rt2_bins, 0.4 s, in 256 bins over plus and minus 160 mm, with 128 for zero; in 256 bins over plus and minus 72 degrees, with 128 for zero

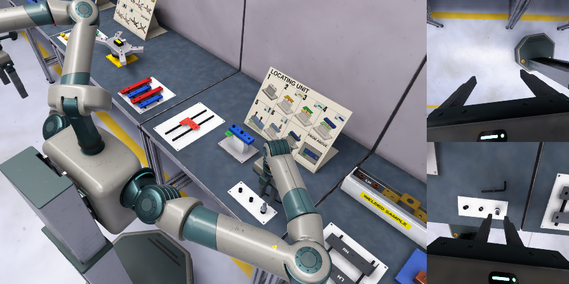R 400 -427 102, 0 0 -100, -20 -98 0, 34. L 79 570 316, 0 0 -100, 0 -100 0, 128. Base. Camera -199 -664 1069, 53 43 -73, 63 -78 0

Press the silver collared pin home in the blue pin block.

0 129 130 101 128 128 128 188 128 128 128 128 128 128 0 128 128 128
